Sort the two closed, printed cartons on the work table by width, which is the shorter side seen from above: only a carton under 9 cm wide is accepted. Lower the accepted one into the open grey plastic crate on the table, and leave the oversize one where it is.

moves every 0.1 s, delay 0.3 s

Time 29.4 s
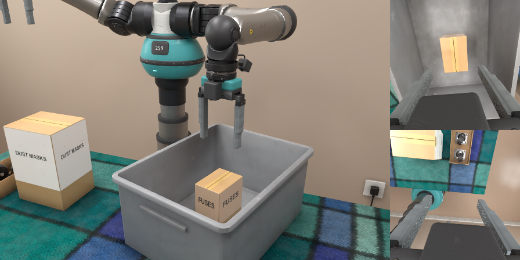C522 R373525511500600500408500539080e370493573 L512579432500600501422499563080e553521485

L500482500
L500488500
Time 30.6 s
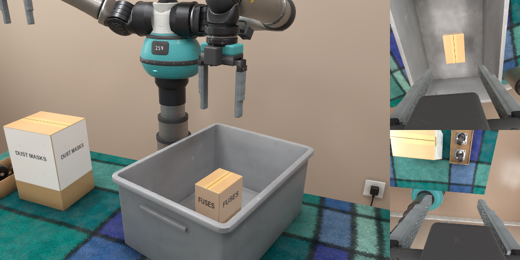C522 R372525511500600500408500539080e370493573 L512565432500600501422499563080e551517485

hold
hold
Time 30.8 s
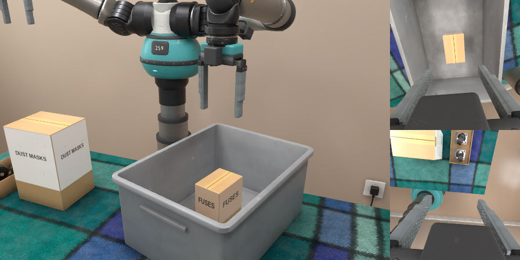C522 R372525511500600500408500539080e370493573 L512565432500600501422499563080e551517485

done
